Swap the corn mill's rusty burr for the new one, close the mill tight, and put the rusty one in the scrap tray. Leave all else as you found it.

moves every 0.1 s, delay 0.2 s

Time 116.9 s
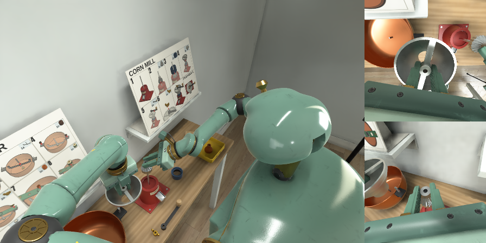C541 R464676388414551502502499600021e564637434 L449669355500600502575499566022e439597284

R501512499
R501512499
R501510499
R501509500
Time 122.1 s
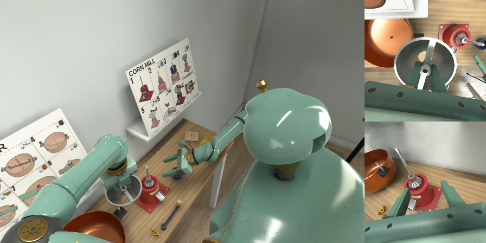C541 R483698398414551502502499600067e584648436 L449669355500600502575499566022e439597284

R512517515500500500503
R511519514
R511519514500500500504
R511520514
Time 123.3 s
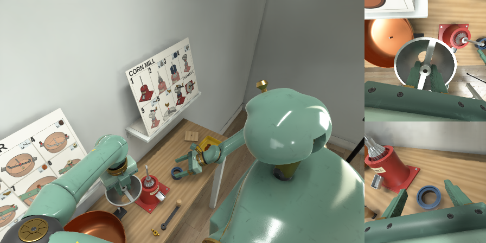C541 R495723415414551501502500600082e600657432 L449669355500600502575499566022e439597284

R500513500
R501508500
R501505499
R500502500
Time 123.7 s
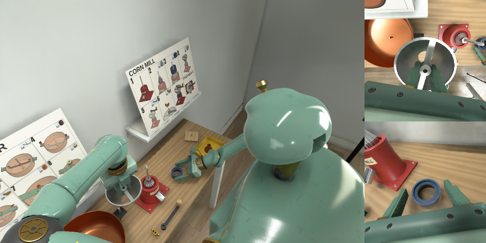C541 R495730415414551501501500600079e600663428 L449669355500600502575499566022e439597284

hold
hold
R500500500500500500489
hold
hold
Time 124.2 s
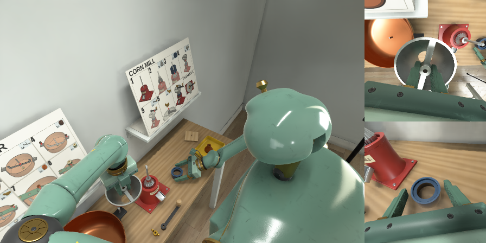C541 R495731415414551501502500600079e600665427 L449669355500600502575499566022e439597284

hold
R500500500500500500460
R500500500500500500460
R500500500501500500490
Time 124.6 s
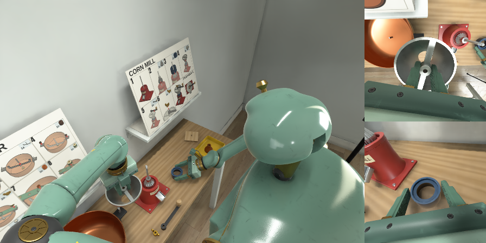C541 R494731415414551501502500600068e600665427 L449669355500600502575499566022e439597284

R500500500501500500490
R500500500500500500490
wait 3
R500497500
R500494500
R500487499
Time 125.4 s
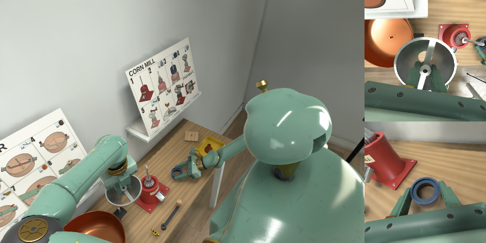C541 R494731415414551501501500600059e600665427 L449669355500600502575499566022e439597284

R499482499
R499476500
R499471501
R500468500500500501500
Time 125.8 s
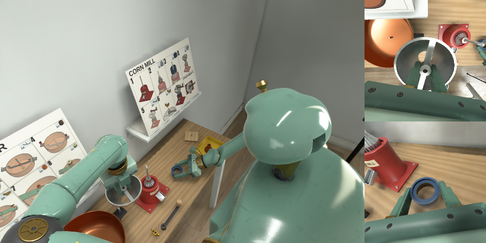C541 R494727415414551502502499600059e600661430 L449669355500600502575499566022e439597284

R500466500
R500465499
R500465500
R501466500500500500500
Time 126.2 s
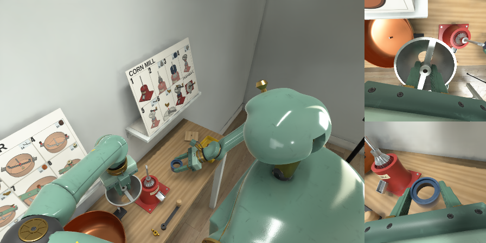C541 R494714416414551502502500600059e600652435 L449669355500600502575499566022e439597284

R500466499
R498467497
R495468494
R491470489e489482505
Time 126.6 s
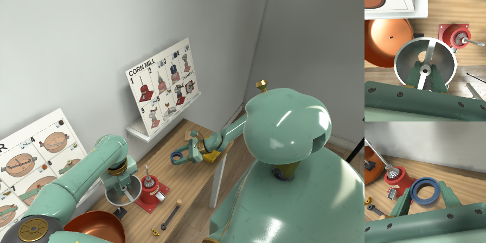C541 R494699416414551502502499600059e601641438 L449669355500600502575499566022e439597284

R487473484
R486474481
R486473481
R486473481
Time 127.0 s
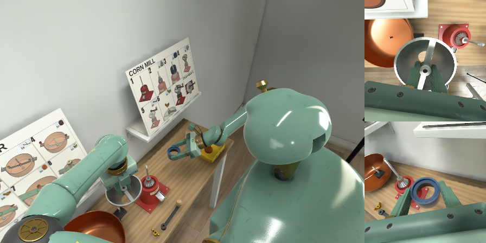C541 R491687411414551502502499600059e597634441 L449669355500600502575499566022e439597284

R485474480
R483477480
R481481480
R477488480
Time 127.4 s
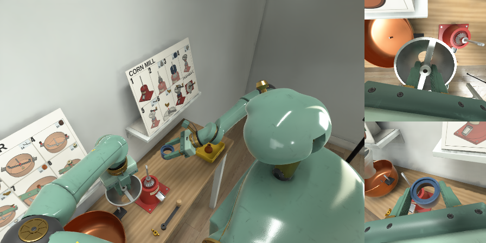C541 R484676403414551502502500600059e588629441 L449669355500600502575499566022e439597284

R473494480
R471497481
R473498482
R479503486
